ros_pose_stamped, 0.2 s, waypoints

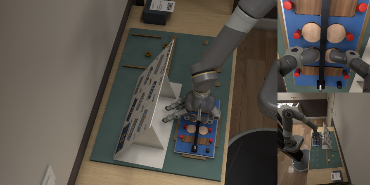R 343 271 63, 0 0 -100, 96 28 0, 17, tips 0 -22 158, 30 124 157, 0 19 160, -30 123 159. Base. Camera 36 1221 1487, 32 -53 -78, -88 -47 -4
pose: {position: {x: 0.3435, y: 0.2708, z: 0.0626}, orientation: {x: -0.599, y: -0.801, z: 0.001, w: 0.001}}
gripper: {position: 0.0173}
thumb: {thumb_x: 0.0000, thumb_y: -0.0215, thumb_z: 0.1582}
index: {index_x: 0.0303, index_y: 0.1243, index_z: 0.1573}
middle: {middle_x: 0.0000, middle_y: 0.0191, middle_z: 0.1599}
ring: {ring_x: -0.0303, ring_y: 0.1227, ring_z: 0.1588}
base: {forward: 0.0000, left: 0.0000, turn_left: 0.000}

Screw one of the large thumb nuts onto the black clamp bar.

pose: {position: {x: 0.3435, y: 0.2700, z: 0.0630}, orientation: {x: -0.599, y: -0.801, z: 0.001, w: 0.001}}
thumb: {thumb_x: 0.0000, thumb_y: -0.0214, thumb_z: 0.1582}
index: {index_x: 0.0303, index_y: 0.1244, index_z: 0.1571}
middle: {middle_x: 0.0000, middle_y: 0.0192, middle_z: 0.1598}
ring: {ring_x: -0.0303, ring_y: 0.1243, ring_z: 0.1564}
